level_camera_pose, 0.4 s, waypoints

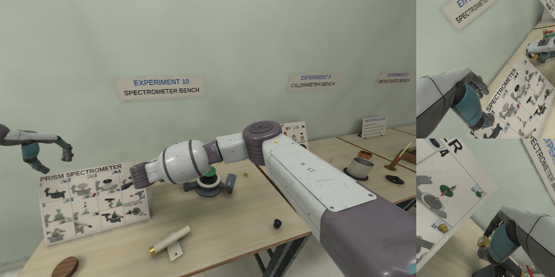R -242 542 573, 21 91 36, -24 -31 92, 15, tips 23 32 153, 24 79 155, 9 56 79. L -602 349 434, 0 100 0, -19 0 -98, 52, tips 21 -22 153, 33 -94 154, 9 -95 154. Base. Head -9 29. Camera 1556, 0 48 88, 100 0 0
R439635393521591536476469592015t500500500i500500500m500500500 L349587358500600500481500402052t500500500i500500500m500500500 B500500500 E500500

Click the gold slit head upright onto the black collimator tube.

R440635393525591533476472593001t503529490i504472490m500499501 L350587358500600500481500402052t500501500m500499500
